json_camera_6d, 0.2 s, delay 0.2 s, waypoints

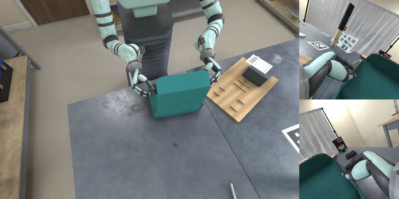R 5 -33 631, 81 59 -4, -56 74 -38, 4, tips 15 29 104, 16 46 105, 3 46 106. L 241 -76 649, -53 84 -15, -84 -48 27, 4, tips 14 -28 105, 17 -46 106, 1 -44 105. Base. Camera 1483, -2 -47 -88
{"right": {"position": [0.005, -0.033, 0.631], "rotation": [0.194, -0.332, -0.923, -0.559, 0.736, -0.382], "gripper": 0.004, "thumb": [0.015, 0.029, 0.104], "index": [0.016, 0.046, 0.105], "middle": [0.003, 0.046, 0.106]}, "left": {"position": [0.241, -0.076, 0.649], "rotation": [-0.156, -0.269, -0.951, -0.836, -0.477, 0.272], "gripper": 0.004, "thumb": [0.014, -0.028, 0.105], "index": [0.017, -0.046, 0.106], "middle": [0.001, -0.044, 0.105]}, "base": [0.000, 0.000, 0.000]}

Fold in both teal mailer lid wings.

{"right": {"position": [0.024, -0.049, 0.639], "rotation": [0.197, -0.335, -0.921, -0.550, 0.740, -0.387], "gripper": 0.025, "thumb": [0.014, 0.016, 0.104], "index": [0.016, 0.060, 0.105], "middle": [0.004, 0.061, 0.105]}, "left": {"position": [0.217, -0.084, 0.653], "rotation": [-0.163, -0.276, -0.947, -0.813, -0.506, 0.288], "gripper": 0.024, "thumb": [0.013, -0.017, 0.104], "index": [0.018, -0.062, 0.106], "middle": [0.001, -0.059, 0.105]}, "base": [0.000, 0.000, -0.001]}
